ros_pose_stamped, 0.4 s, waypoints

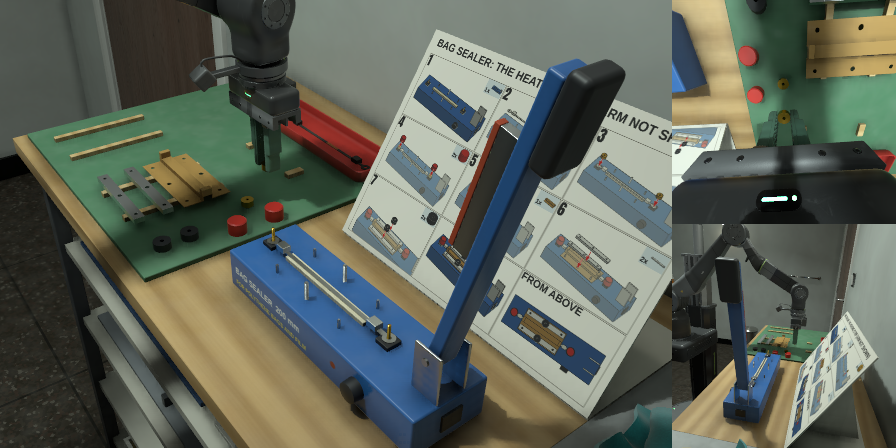R -6 603 77, 0 1 -100, -100 -10 0, 17. Base. Camera 816 198 571, -70 45 -55, 53 85 1
pose: {position: {x: -0.0061, y: 0.6034, z: 0.0767}, orientation: {x: -0.741, y: 0.671, z: 0.004, w: 0.002}}
gripper: {position: 0.0174}
base: {forward: 0.0000, left: 0.0000, turn_left: 0.000}

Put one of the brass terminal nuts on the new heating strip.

pose: {position: {x: 0.0495, y: 0.5947, z: 0.1278}, orientation: {x: -0.788, y: 0.616, z: 0.001, w: 0.003}}
gripper: {position: 0.0000}
